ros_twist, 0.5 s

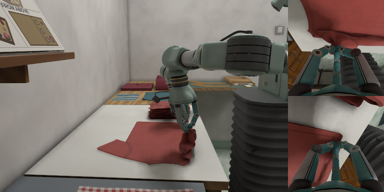R 440 -107 29, -28 1 -96, -93 26 27, 2, tips 0 -8 147, 7 6 147, -9 4 146. L 457 193 92, -16 1 -99, 49 -87 -9, 0, tips 0 8 146, 6 -6 147, -6 0 144. Base. Camera 534 1020 368, 8 -98 -20, -100 -8 -2

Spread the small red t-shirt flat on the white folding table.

right_twist: {linear: {x: 0.000, y: 0.001, z: -0.001}, angular: {x: 0.00, y: -0.19, z: 0.00}}
right_gripper: {position: 0.023}
right_thumb: {thumb_x: 0.000, thumb_y: 0.000, thumb_z: 0.000}
right_index: {index_x: 0.000, index_y: 0.000, index_z: 0.000}
right_middle: {middle_x: 0.000, middle_y: 0.000, middle_z: 0.000}
left_twist: {linear: {x: 0.029, y: -0.002, z: -0.024}, angular: {x: 0.00, y: -0.07, z: 0.00}}
left_gripper: {position: 0.023}
left_thumb: {thumb_x: 0.000, thumb_y: 0.000, thumb_z: 0.000}
left_index: {index_x: 0.000, index_y: 0.000, index_z: 0.000}
left_middle: {middle_x: 0.000, middle_y: 0.000, middle_z: 0.000}
cmd_vel: {linear: {x: 0.000, y: 0.000}, angular: {z: 0.000}}
